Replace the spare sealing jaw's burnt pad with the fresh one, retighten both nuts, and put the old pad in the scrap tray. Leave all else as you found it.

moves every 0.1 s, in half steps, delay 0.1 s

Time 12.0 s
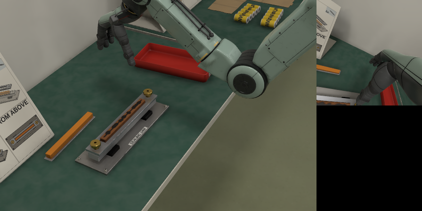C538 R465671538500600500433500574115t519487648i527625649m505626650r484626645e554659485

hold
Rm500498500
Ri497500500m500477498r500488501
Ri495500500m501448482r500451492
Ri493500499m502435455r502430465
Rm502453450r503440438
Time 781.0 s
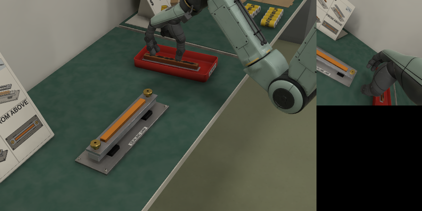C538 R503672538500600500417500556067t519513649i531599650m508599650r487548579e580669480

R500498500t500489500i500511500m500511500
Rt500491500m500508500
R500500500m500505500
hold
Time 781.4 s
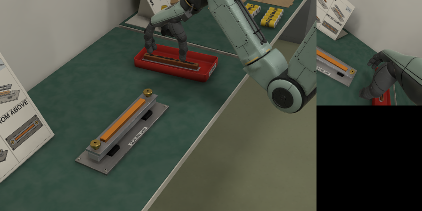C538 R503672538500600500417500556089t519502649i531610650m508610650r487548579e580669481

hold
hold
Ri500501500
hold
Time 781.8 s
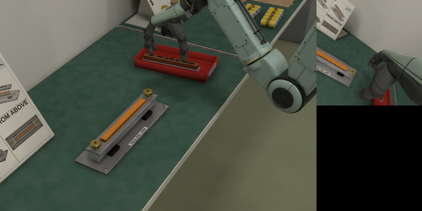C538 R503672538500600500417500556090t519501649i531610650m508611650r487548579e580669481

hold
hold
hold
hold
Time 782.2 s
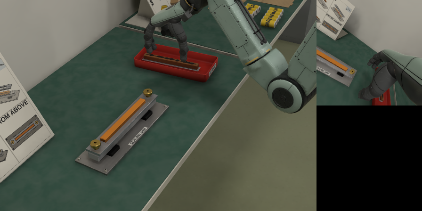C538 R503672538500600500417500556091t519501649i531611650m508611650r487548579e580669481

done
